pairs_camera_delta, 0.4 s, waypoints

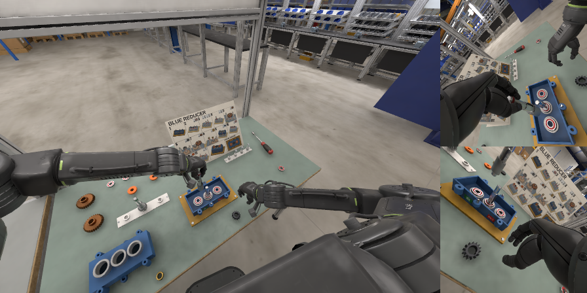R 108 224 635, 0 70 71, -53 -60 59, 27, tips 13 19 105, 20 59 105, 5 59 106, -9 34 55, -18 33 50. L -82 114 569, -2 70 72, -57 58 -58, 6, tips 12 -31 104, 19 -48 104, 6 -51 105, -9 -36 47, -18 -35 42. Base. Head -20 45. Camera 1562, 0 -70 -71

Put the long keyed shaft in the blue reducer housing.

R: position x=+0 y=+0 z=+0 rotation rx=+0.8 ry=+0.2 rz=-0.1 grip=+1 thumb thumb_x=+0 thumb_y=+0 thumb_z=+0 index index_x=+0 index_y=+0 index_z=+0 middle middle_x=+0 middle_y=+0 middle_z=+0 ring ring_x=+0 ring_y=+1 ring_z=-1 little little_x=+0 little_y=+0 little_z=+0 | L: position x=+67 y=+0 z=+57 rotation rx=-0.6 ry=+13.7 rz=+12.5 grip=-6 thumb thumb_x=+0 thumb_y=-15 thumb_z=-6 index index_x=+0 index_y=+4 index_z=-1 middle middle_x=-1 middle_y=+9 middle_z=-4 ring ring_x=+0 ring_y=+0 ring_z=+0 little little_x=+1 little_y=+1 little_z=+1 | base forward=+0 left=+0 turn_left=+0.0
